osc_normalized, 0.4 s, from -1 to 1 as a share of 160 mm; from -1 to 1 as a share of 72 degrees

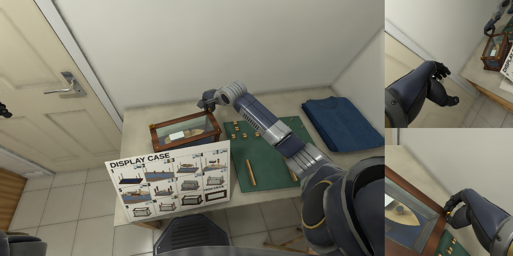R 582 -156 977, 2 0 -100, 97 26 2, 8, tips 9 36 123, 24 56 124, 7 63 125, -10 41 61, -22 40 56. L 373 413 1260, 18 -11 -98, -85 49 -21, 66, tips 15 -6 125, 21 -87 125, 4 -87 125, -12 -88 122, -27 -89 109. Base. Head -9 56. Camera 96 -8 1578, 55 -8 -83, -15 -99 0

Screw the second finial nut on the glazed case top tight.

[0.010, 0.003, -0.002, 0.003, -0.003, -0.437, 1.00, 0.002, 0.036, -0.014, -0.003, -0.016, -0.006, -0.003, -0.018, -0.004, 0.000, 0.003, -0.009, 0.005, -0.001, -0.006, 0.002, 0.000, -0.001, 0.000, 0.000, 0.000, -0.37, 0.000, 0.000, 0.000, 0.000, 0.000, 0.000, 0.000, 0.000, 0.000, 0.000, 0.000, 0.000, 0.000, 0.000, 0.000, 0.000, 0.000, 0.000, 0.000, 0.000]
